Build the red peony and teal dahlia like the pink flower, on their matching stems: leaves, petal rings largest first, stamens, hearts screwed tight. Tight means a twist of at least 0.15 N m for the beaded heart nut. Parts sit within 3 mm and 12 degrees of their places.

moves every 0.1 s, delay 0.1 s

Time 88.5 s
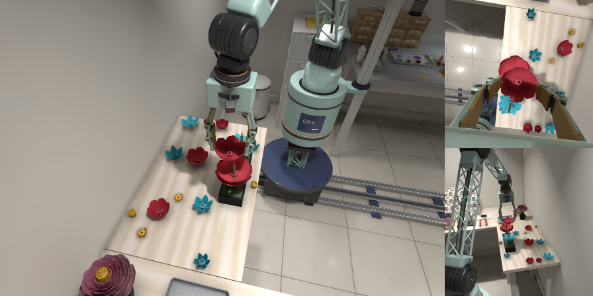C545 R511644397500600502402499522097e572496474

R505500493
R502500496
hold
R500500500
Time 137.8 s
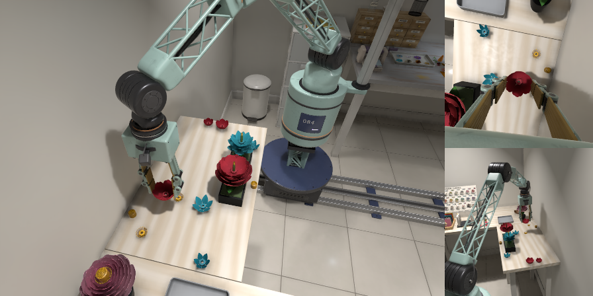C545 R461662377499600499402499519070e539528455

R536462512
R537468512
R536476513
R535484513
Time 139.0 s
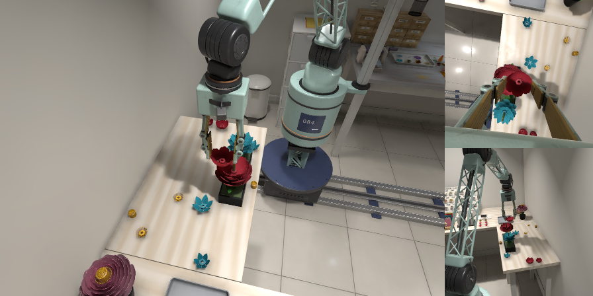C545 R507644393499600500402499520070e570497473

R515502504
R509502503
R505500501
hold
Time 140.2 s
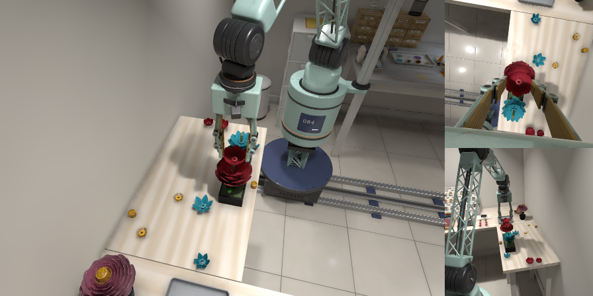C545 R513645394500600500402500521070e572497473

R500506500
R500507500
R500507500
R500507500
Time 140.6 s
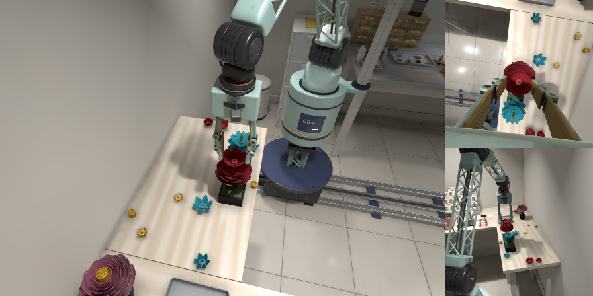C545 R513647394501600500402500521070e571498472

R500507500
R500507500
R500507500
R500508499
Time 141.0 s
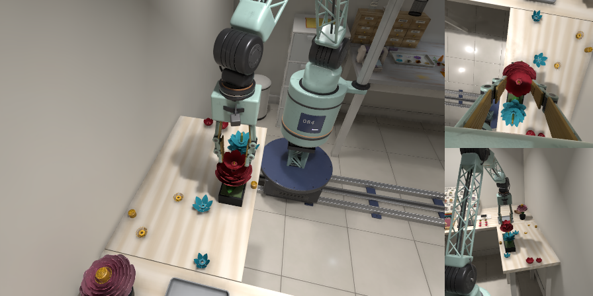C545 R513650394500600500402500521070e570499471

R500506499
R500505499
R500504499
R500503499
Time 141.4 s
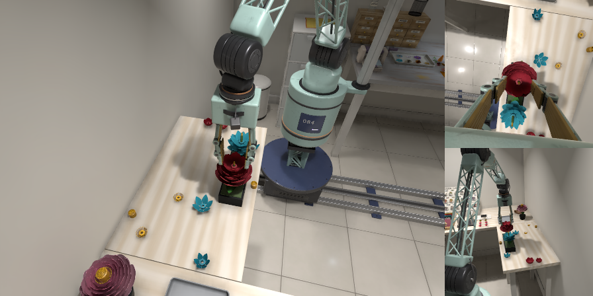C545 R513653394500600500402500521070e569499470

hold
hold
hold
R500501499500500500514
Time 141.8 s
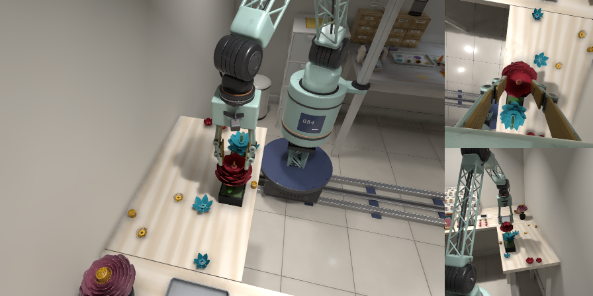C545 R513653393500600501402500521070e569500470

R500501499500500500512
hold
hold
hold
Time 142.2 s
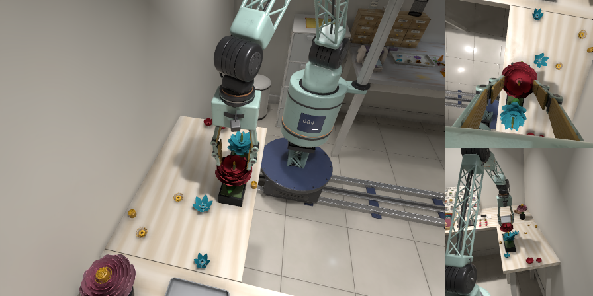C545 R513654393500600501402500521082e569500469

hold
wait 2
R500495500
R498490500
R493488497
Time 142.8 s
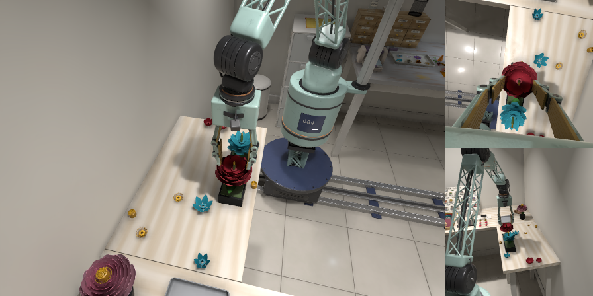C545 R513652393500600501402500521082e570499470

R487490493500501500503
R478495488500502500500
R469499484500503500496
R463508482500503500500
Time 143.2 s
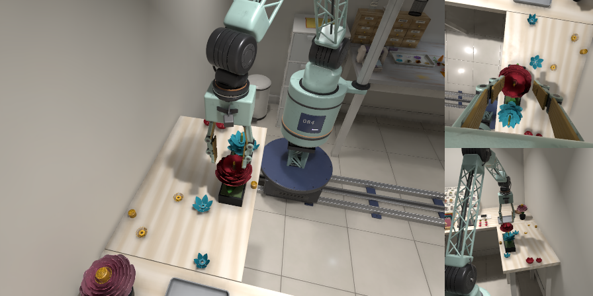C545 R505648389500600500403500523085e565503467

R461514481500503500491
R465522482
R472529485499502501500
R482533490499502502500
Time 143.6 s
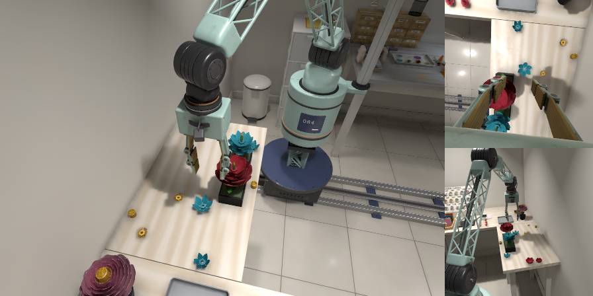C545 R490656381502600502404502527076e553515458

R490535495
R496536498
R498536499
R500537500
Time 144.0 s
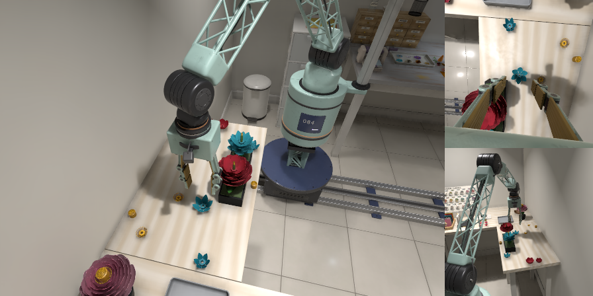C545 R486671379501600502404501528076e548523453

R501535501
R501531501
R501527501
R501518501
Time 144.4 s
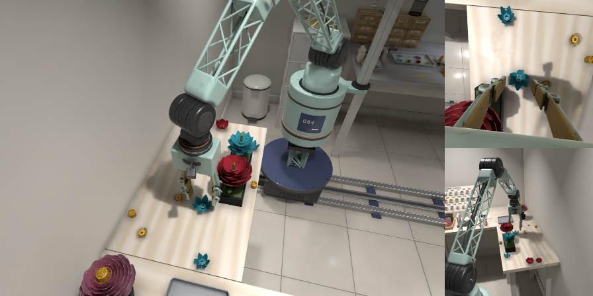C545 R486685379501600501404501528076e545529449

R500510500
R500503499
hold
hold
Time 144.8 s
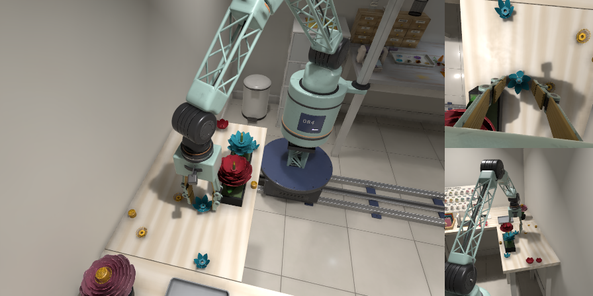C545 R486690379500600501404500528076e544530448

hold
hold
R500500499500500500493
R500501499
hold
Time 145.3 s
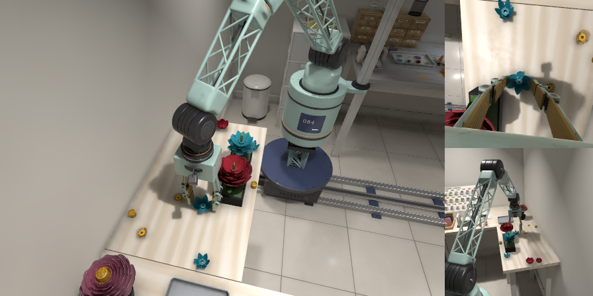C545 R486690379500600501404500528069e544530448

hold
R500500500500500500490
hold
hold
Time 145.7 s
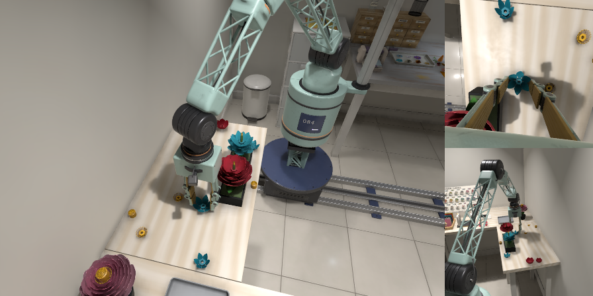C545 R486690379500600501404500528062e544530448

hold
R500500500500500500493
hold
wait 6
R500495499
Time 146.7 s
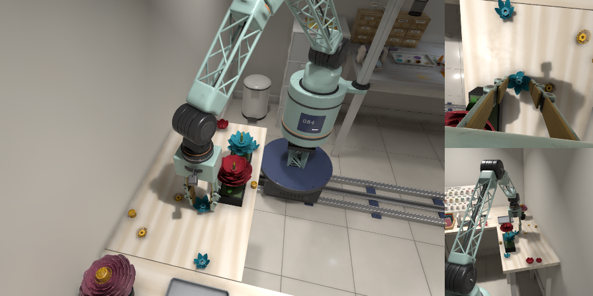C545 R486690379500600501404500528061e544530448

R499489499
R500479499
R501471499
R501462500
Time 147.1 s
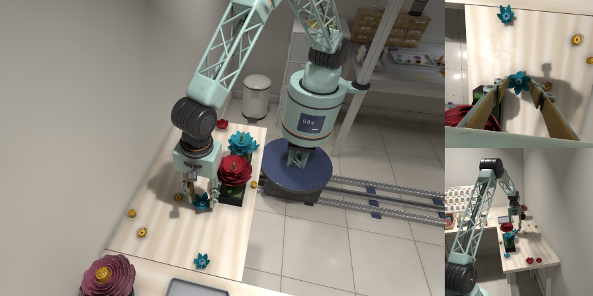C545 R486681379500600500404500528061e547526451

R501456500
R504453503
R507453507
R510454515
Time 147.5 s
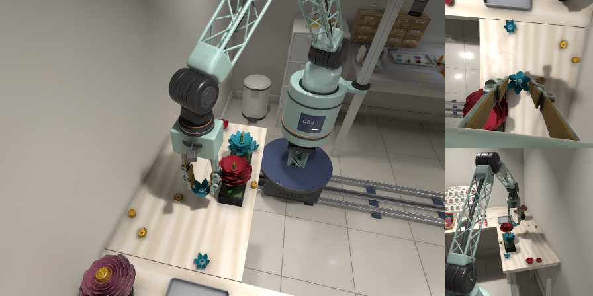C545 R488661380500600500404500528061e553516458

R513455523501499499500
R518462530
R522471534501499499500
R523484534501498499500
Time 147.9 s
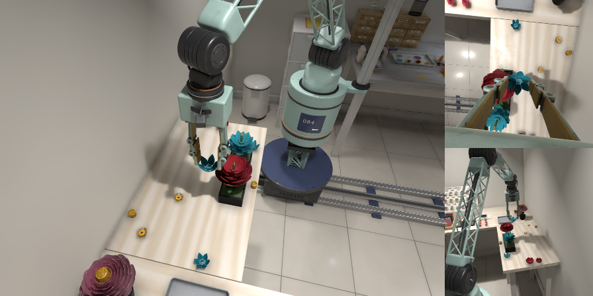C545 R495645392499600499404499527061e563502471

R524493533
R523499532502499498500
R523500534
R523501534502498499500
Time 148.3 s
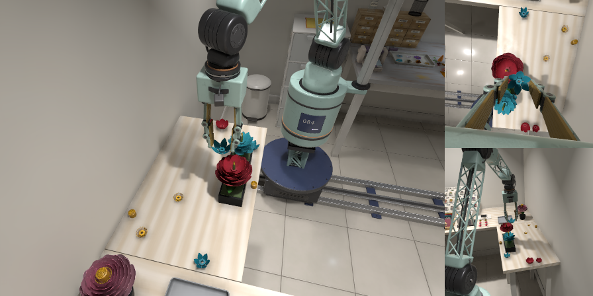C545 R505643407499600499403500525061e570493482

R524501534
R523500534502499499500
R522499533501499499500
R520499529501499499500
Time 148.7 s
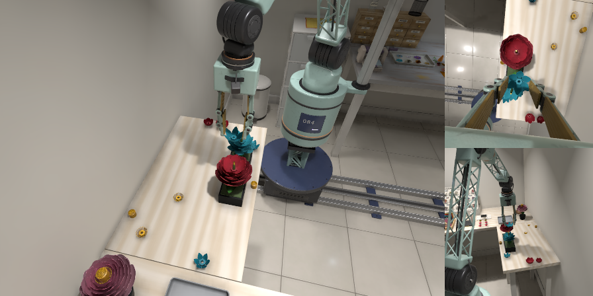C545 R515643421499600499403499523061e578486492

R517500523502499499500
R512501515
R507503509
R503504504
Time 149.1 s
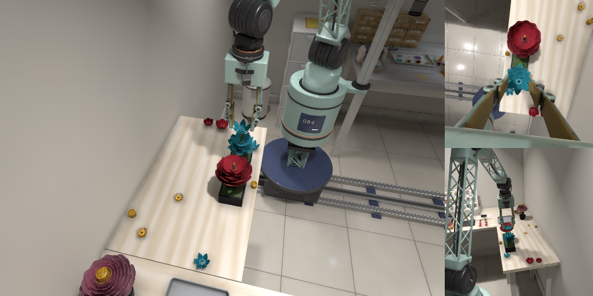C545 R521643429499600500402499522061e582483496

R501505501
R500504500
hold
R500501500
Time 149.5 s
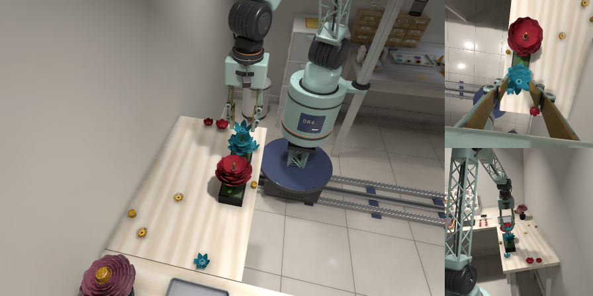C545 R521645429500600501402500522061e581484495

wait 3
R499501501
hold
R499502501
hold
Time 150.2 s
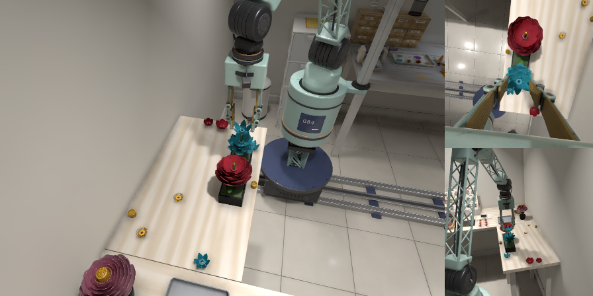C545 R521645430500600501402500522061e581484495

hold
R500500500
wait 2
R500500500500498500500
R500501500500497500500
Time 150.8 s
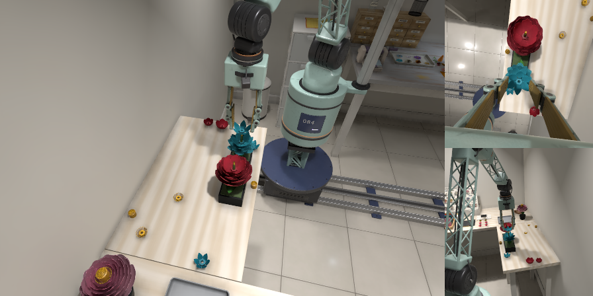C545 R520646430500600501402500521061e581484495

R500502500
R500503500
R500504501
R500506501
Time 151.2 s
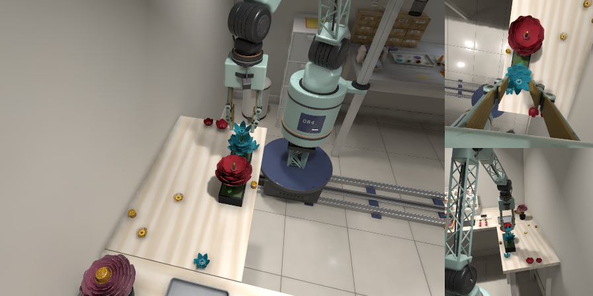C545 R520647430500600501402500519061e580484495

R501507500
R501508500
R500508500499500500500
R500507500
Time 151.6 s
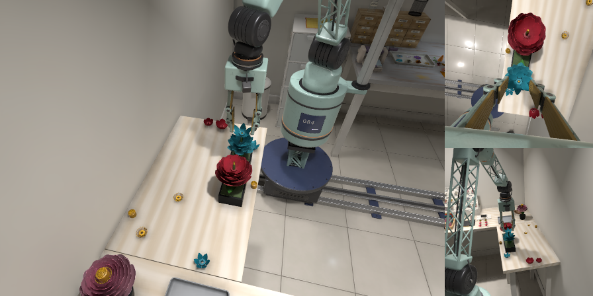C545 R521650430500600501402500519061e579485493

R500506500
R500506500
R500504501
R500502501
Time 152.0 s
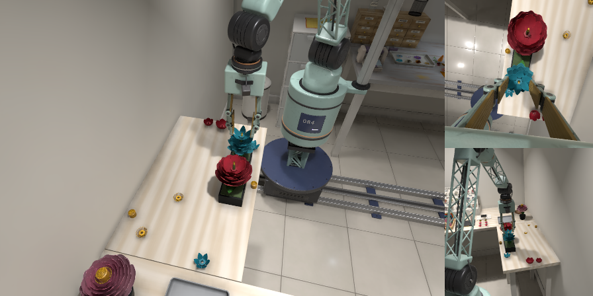C545 R521653430500600500402500519061e578486492

hold
hold
hold
R500502500
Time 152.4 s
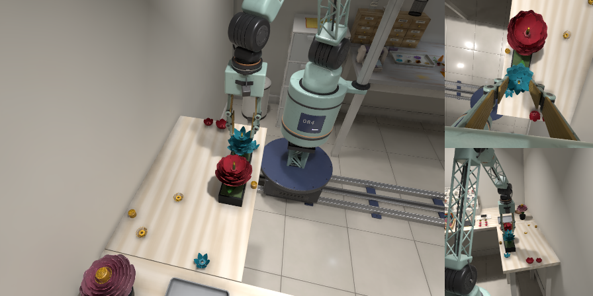C545 R521653430500600500402500519061e578486492

R500503500
R500505500
R500506501
R500506500
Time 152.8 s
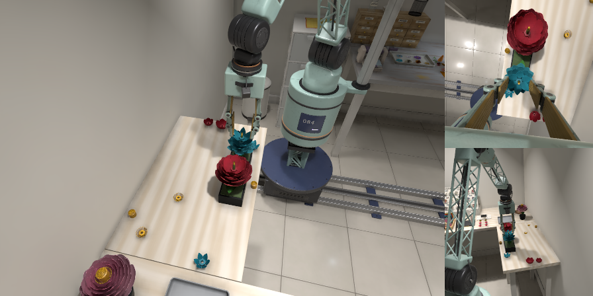C545 R521655430500600500402500519061e577487491

R500504501
hold
hold
R500501500
hold
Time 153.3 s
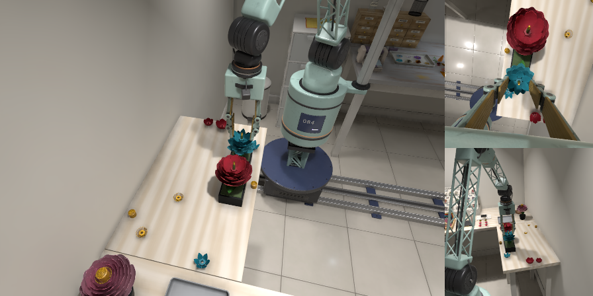C545 R521656430500600500402500519061e576487491

R500500500501499500515
R500500500501500500511
R500500501500500500500
hold
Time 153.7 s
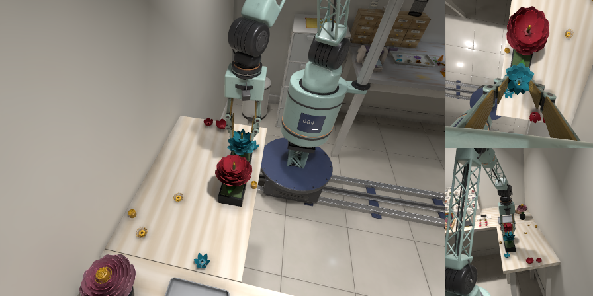C545 R521656430500600501402500519074e576487491

hold
R500500499
hold
hold
R500495500
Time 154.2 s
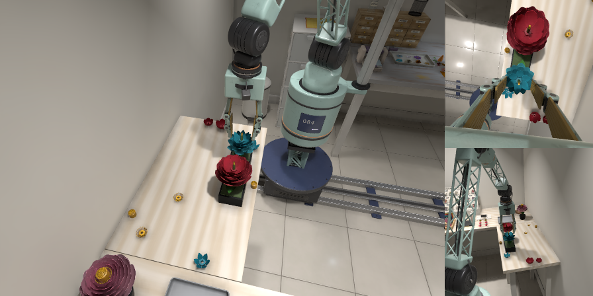C545 R521656430500600500402500519073e576487491

R500490501
R500484503500499500500
R498483505500497500500
R496487511500493500500
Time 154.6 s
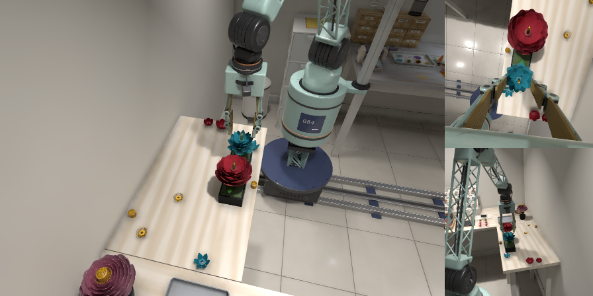C545 R521651431500600500402500517073e579485495

R494495517501490499500
R492500523501487499500
R491500526500484500500
R492499529500483501500
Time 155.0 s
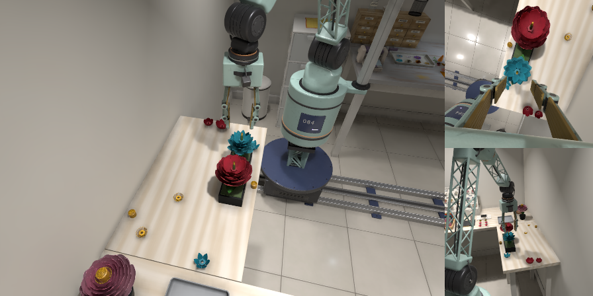C545 R517649439501600500400501500073e579483500

R492500530501483501500
R491501529501484500500
R490501528501484500500
R490499528501483501500
